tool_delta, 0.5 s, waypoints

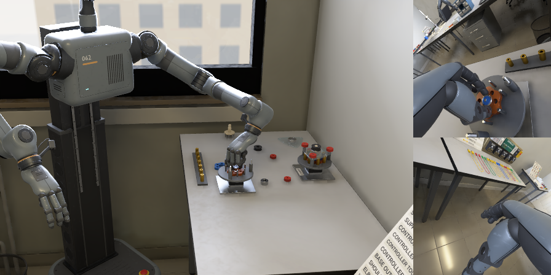R -430 725 1122, 0 100 0, 71 0 -71, 96, tips 17 -13 122, 29 106 123, 6 107 125, -18 107 121. L 125 798 1562, 1 100 -1, 77 0 64, 9, tips 17 -29 123, 25 -64 125, 6 -44 71, -13 -41 63. Base. Camera 883, 1 40 92, 100 -1 0

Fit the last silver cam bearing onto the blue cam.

R500500500t500500500i500500500 L501500500500500500506t500503500i500497500m500500501r500500500 B500500500
